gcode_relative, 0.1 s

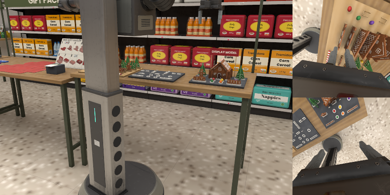R 421 -341 1248, 0 0 -100, 0 -100 0, 110. L 315 516 1017, 0 -1 -100, 95 33 0, 24. Base. Camera -990 -1055 1285, 73 61 -31, 65 -76 0

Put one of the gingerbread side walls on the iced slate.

T2 G91 G1 X-1.8 Y1.8 Z-17.0 A0.1 B0.0 C-1.1 S24.2
